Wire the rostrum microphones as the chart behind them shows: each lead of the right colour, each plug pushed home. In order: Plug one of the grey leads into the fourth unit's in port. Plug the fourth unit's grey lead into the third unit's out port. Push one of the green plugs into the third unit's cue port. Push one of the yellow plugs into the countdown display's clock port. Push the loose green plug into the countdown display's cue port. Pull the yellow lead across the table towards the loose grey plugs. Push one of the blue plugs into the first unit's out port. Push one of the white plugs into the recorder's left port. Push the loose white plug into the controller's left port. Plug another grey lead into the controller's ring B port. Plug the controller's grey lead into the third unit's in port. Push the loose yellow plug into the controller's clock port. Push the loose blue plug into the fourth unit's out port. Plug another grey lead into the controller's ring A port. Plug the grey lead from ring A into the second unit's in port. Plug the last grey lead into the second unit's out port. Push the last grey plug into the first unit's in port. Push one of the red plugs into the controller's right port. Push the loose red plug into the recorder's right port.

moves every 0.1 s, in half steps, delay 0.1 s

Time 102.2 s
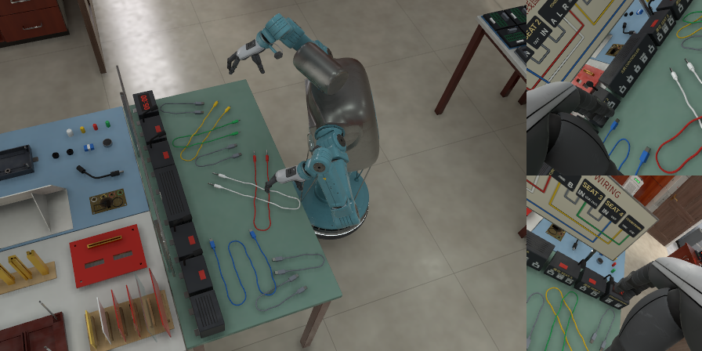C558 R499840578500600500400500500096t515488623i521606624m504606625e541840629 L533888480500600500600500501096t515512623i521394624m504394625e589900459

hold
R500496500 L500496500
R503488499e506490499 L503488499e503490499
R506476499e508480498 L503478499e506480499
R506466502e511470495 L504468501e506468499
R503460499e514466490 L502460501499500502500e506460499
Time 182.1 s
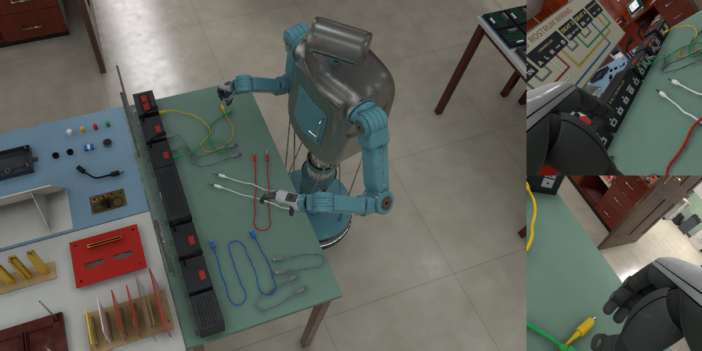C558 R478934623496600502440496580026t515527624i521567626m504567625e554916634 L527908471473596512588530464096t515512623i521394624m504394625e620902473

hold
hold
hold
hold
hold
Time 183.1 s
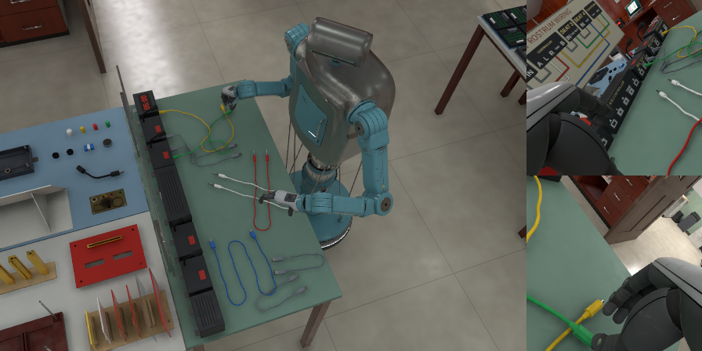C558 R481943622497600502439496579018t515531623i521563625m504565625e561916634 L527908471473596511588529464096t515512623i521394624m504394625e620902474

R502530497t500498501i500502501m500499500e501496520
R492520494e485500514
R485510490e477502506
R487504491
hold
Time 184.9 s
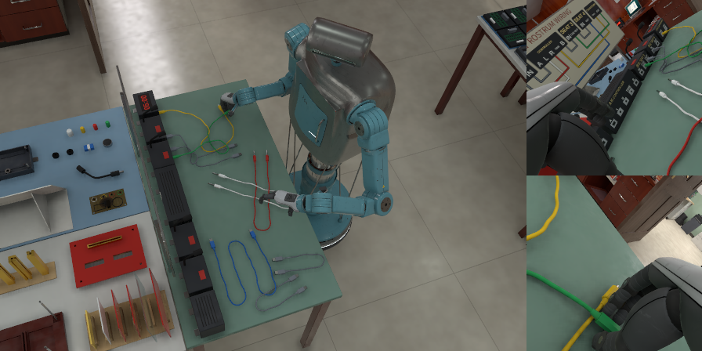C558 R478949620496600501437497578018t515530625i521562626m504563626e557915639 L527908471473596511588529464096t515512623i521394624m504394625e620902474

Rt501508499i500494499m500494499
Rt500502499i500499499m500494499
Rt501505498i500497499m500499499
Rt501512497i500493498m500497499
Rt502518495i499489497m501496498
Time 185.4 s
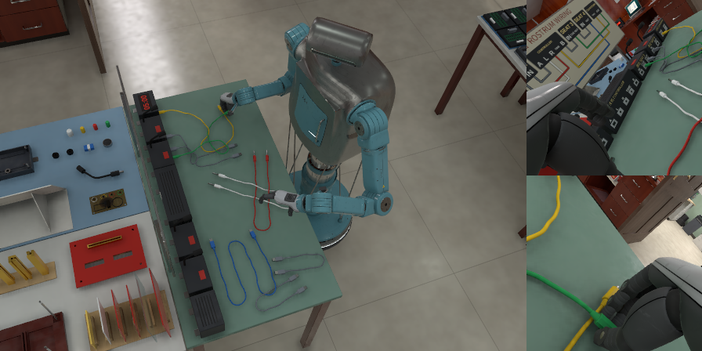C558 R478949620496600501437497578010t515534625i521559625m504558625e556915639 L527908471473596511588529464096t515512623i521394624m504394625e620902474

Rt502518494i499488496m501495498
Rt502518494
Rm500494498
hold
hold
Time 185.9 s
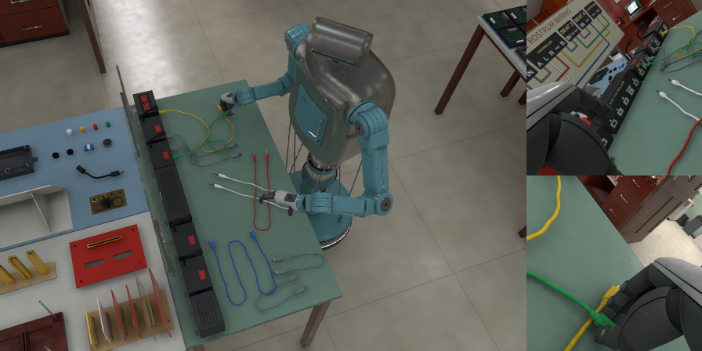C558 R478949620496600501437497578008t515535625i521558626m504558626e556915639 L527908471473596511588529464096t515512623i521394624m504394625e620902474

R494476498500484500500e485494529
R486452495500466500500e476490549
R477446494500454500500e473486554
R472456495500448500500
R465468498500446500500
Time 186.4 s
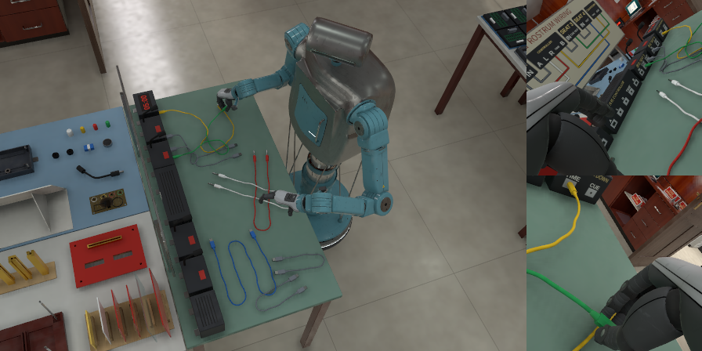C558 R474939619496600501416496555008t515535625i521558626m504558626e551912650 L527908471473596511588530464096t515512623i521394624m504394625e620902474

R461478500498446499500
R457484502498444499500
R456490504498444499500
R457494502500446500500
R460498502500446500500
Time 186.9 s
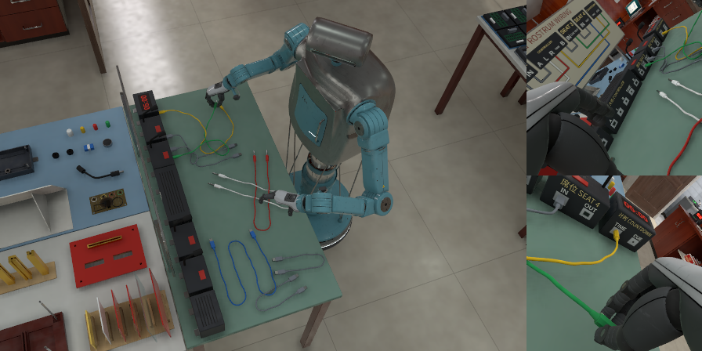C558 R463936619498600499400498506008t515535625i521558626m504558626e542904665 L527908471473596511588529464096t515512623i521394624m504394625e620902474

R464500502498446499500e462448559
R469500503498444499500e462444556
R473498504498444499500
R477498501500446500500
R480498501500446500500
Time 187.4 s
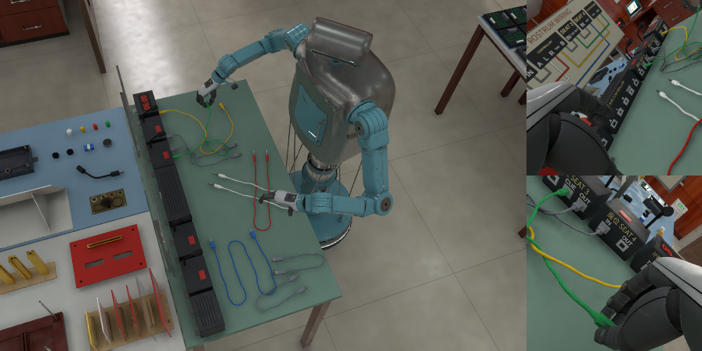C558 R455935619499600499410499457008t515535625i521558626m504558626e532890679 L527908471473596511588529464096t515512623i521394624m504394625e620902474

R484498499498446499500
R486496500498446499500
R488498499500444500500
R490498500500444500500
R493498500500446500500
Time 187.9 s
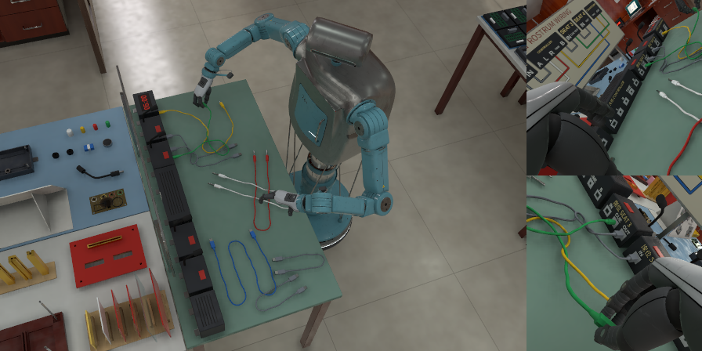C558 R452935619500600499443499418008t515535625i521558626m504558626e520877683 L527908471473596511588529464096t515512623i521394624m504394625e620902474

R496498499500446500500
R498498499501444498500
R499498497501444498500
R501498496500444500500
R502498497500444500500
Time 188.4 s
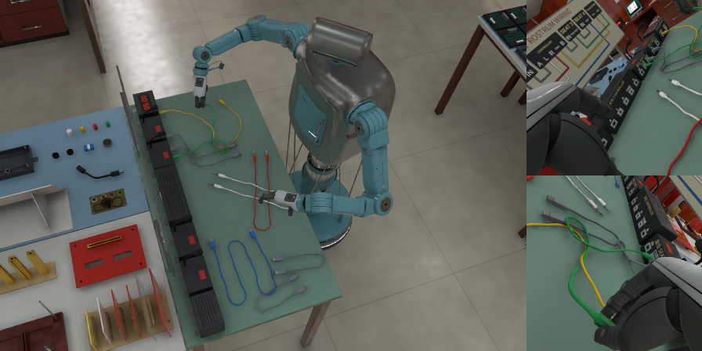C558 R451934619501600500490500401008t515535625i521558626m504558626e511878677 L527908471473596511588529464096t515512623i521394624m504394625e620902474

R501498498500448500500
R500498500500466500500
hold
hold
hold
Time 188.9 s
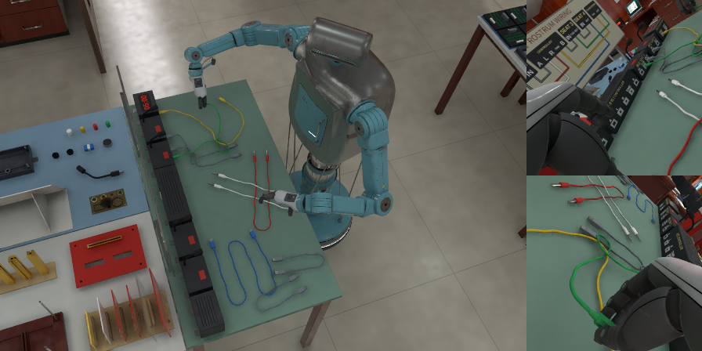C558 R451934619501600500515500401008t515535625i521558626m504558626e507879672 L527908471473596511588529464096t515512623i521394624m504394625e620902474

B500499501
B501492504
R500500500 B502480510
B503466516
Rt500518494 B504455522
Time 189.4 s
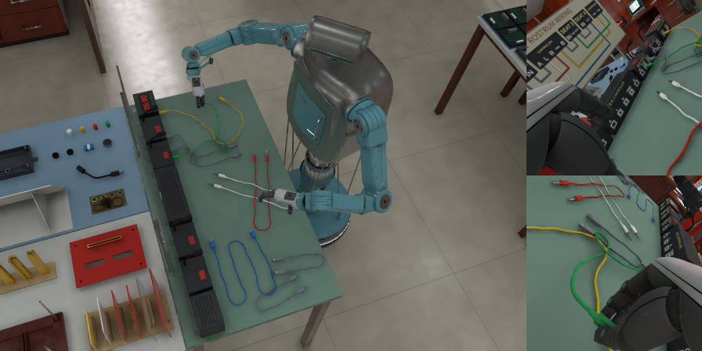C558 R446934621501600500518500402008t515535625i521558626m504558626e499879677 L526908476472595511589530466096t515512623i521394624m504394625e618902482

B505447527
B506443529
B506442529
B506445528
B505451525
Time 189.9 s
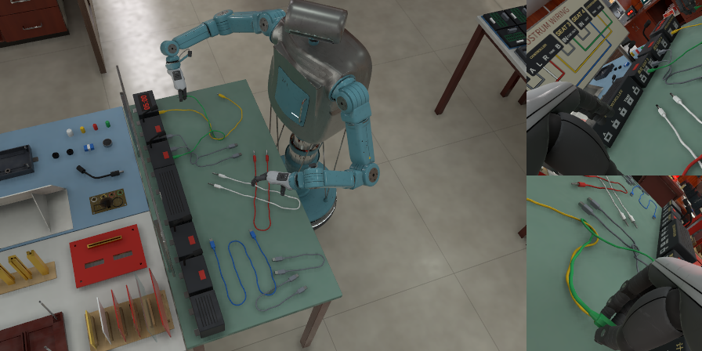C558 R423934631501600500528500404008t515535625i521558626m504558626e471879692 L519908496471596507593529476096t515512623i521394624m504394625e611902511

B504461520
B502473514
B501487507
hold
hold
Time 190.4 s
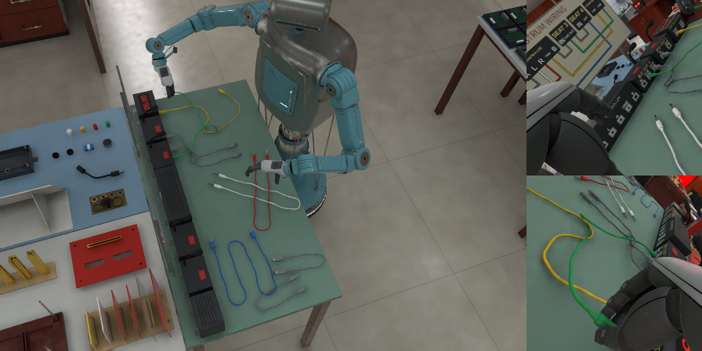C558 R414934634501600500532500405008t515535625i521558626m504558626e459879697 L515908503471596506594529480096t515512623i521394624m504394625e606902522

hold
hold
hold
hold
hold
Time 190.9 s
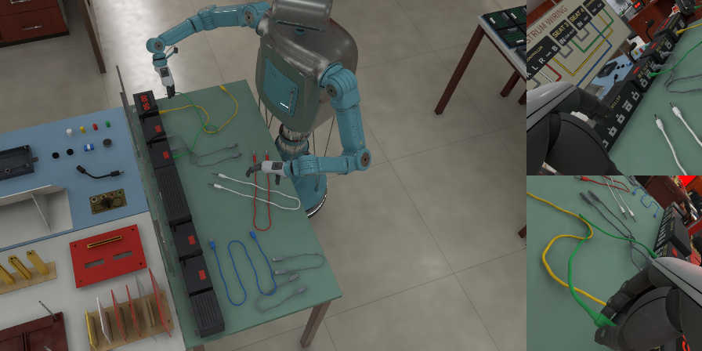C558 R414934634501600500532500405008t515535625i521558626m504558626e459879697 L516908503471596506594529480096t515512623i521394624m504394625e607902522

hold
hold
R476526493502500497500
R455550488502502494500
R452550485
